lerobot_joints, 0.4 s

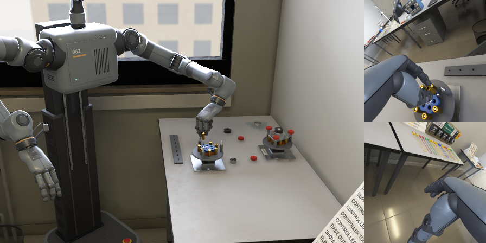R joints -10 116 -38 124 6 -15 102, 443 -406 157, 0 0 -100, 100 0 0, 96, tips 17 -13 122, 29 106 123, 6 107 125, -18 107 121. L joints 15 60 -16 101 97 -82 -70, 489 303 135, -1 0 -100, 2 100 0, 1, tips 16 -33 123, 25 -59 125, 6 -43 69, -13 -41 62. Torso joints 740. Base. Camera 1541 -894 883, -64 65 -40, 71 71 1
{"right_j1.pos": -10.0, "right_j2.pos": 116.5, "right_j3.pos": -38.1, "right_j4.pos": 124.1, "right_j5.pos": 6.1, "right_j6.pos": -14.5, "right_j7.pos": 102.4, "right_grip.pos": 100, "right_thumb_x.pos": 16.8, "right_thumb_y.pos": -12.7, "right_thumb_z.pos": 121.9, "right_index_x.pos": 29.1, "right_index_y.pos": 106.0, "right_index_z.pos": 123.5, "right_middle_x.pos": 5.6, "right_middle_y.pos": 107.0, "right_middle_z.pos": 124.6, "right_ring_x.pos": -18.0, "right_ring_y.pos": 106.8, "right_ring_z.pos": 121.1, "left_j1.pos": 15.1, "left_j2.pos": 60.1, "left_j3.pos": -16.1, "left_j4.pos": 100.8, "left_j5.pos": 97.0, "left_j6.pos": -82.2, "left_j7.pos": -69.9, "left_grip.pos": 1, "left_thumb_x.pos": 16.4, "left_thumb_y.pos": -33.4, "left_thumb_z.pos": 123.4, "left_index_x.pos": 24.6, "left_index_y.pos": -59.0, "left_index_z.pos": 125.2, "left_middle_x.pos": 5.6, "left_middle_y.pos": -43.5, "left_middle_z.pos": 69.3, "left_ring_x.pos": -13.3, "left_ring_y.pos": -41.4, "left_ring_z.pos": 61.6, "t1.pos": 739.5, "forward.pos": 0.0, "left.pos": 0.0, "turn_left.pos": 0.0}

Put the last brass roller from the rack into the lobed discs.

{"right_j1.pos": -10.1, "right_j2.pos": 116.4, "right_j3.pos": -37.9, "right_j4.pos": 124.1, "right_j5.pos": 6.3, "right_j6.pos": -14.5, "right_j7.pos": 102.2, "right_grip.pos": 100, "right_thumb_x.pos": 16.8, "right_thumb_y.pos": -12.7, "right_thumb_z.pos": 121.9, "right_index_x.pos": 29.1, "right_index_y.pos": 105.9, "right_index_z.pos": 123.5, "right_middle_x.pos": 5.6, "right_middle_y.pos": 107.0, "right_middle_z.pos": 124.6, "right_ring_x.pos": -18.0, "right_ring_y.pos": 106.8, "right_ring_z.pos": 121.1, "left_j1.pos": 14.8, "left_j2.pos": 59.3, "left_j3.pos": -16.7, "left_j4.pos": 99.9, "left_j5.pos": 96.1, "left_j6.pos": -81.4, "left_j7.pos": -71.1, "left_grip.pos": 0, "left_thumb_x.pos": 17.2, "left_thumb_y.pos": -37.2, "left_thumb_z.pos": 122.4, "left_index_x.pos": 24.5, "left_index_y.pos": -54.8, "left_index_z.pos": 124.0, "left_middle_x.pos": 5.6, "left_middle_y.pos": -43.5, "left_middle_z.pos": 70.1, "left_ring_x.pos": -13.2, "left_ring_y.pos": -41.5, "left_ring_z.pos": 61.6, "t1.pos": 739.5, "forward.pos": 0.0, "left.pos": 0.1, "turn_left.pos": 0.0}
